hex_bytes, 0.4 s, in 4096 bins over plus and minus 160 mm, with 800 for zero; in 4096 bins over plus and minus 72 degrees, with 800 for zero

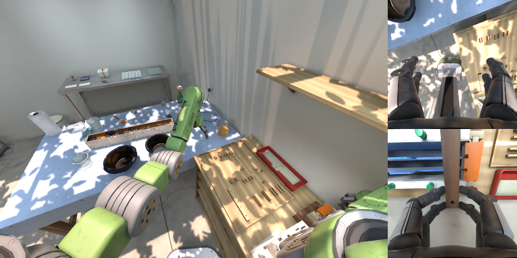R 702 668 170, -1 100 0, -41 0 91, 20, tips 18 -18 146, 18 18 146, -18 18 146, -18 -18 146. L 0 540 520, 0 100 0, 100 0 6, 126, tips 18 74 147, 18 -74 147, -18 -74 147, -18 74 147. Base. Camera 833, 0 68 73, 100 0 0

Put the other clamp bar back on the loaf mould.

8077E8817800800800F5C8008008008008008008008008008008008007FF7FB7FF800800800000800800800800800800800800800800800800800800800
